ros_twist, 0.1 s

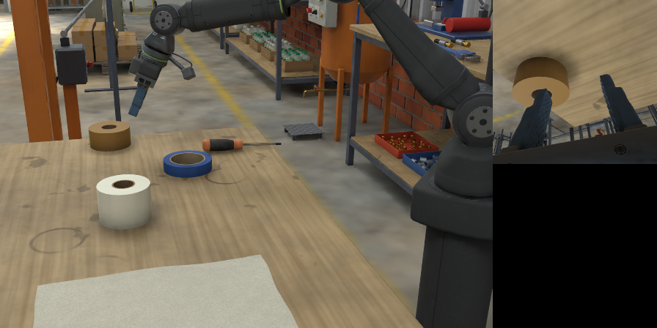R 318 -726 122, 22 -33 -92, 84 55 0, 56. Camera 1372 234 515, -79 -49 -36, -52 85 0

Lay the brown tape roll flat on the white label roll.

twist: {linear: {x: -0.009, y: -0.202, z: -0.100}, angular: {x: -0.13, y: -0.10, z: -0.37}}
gripper: {position: 0.056}
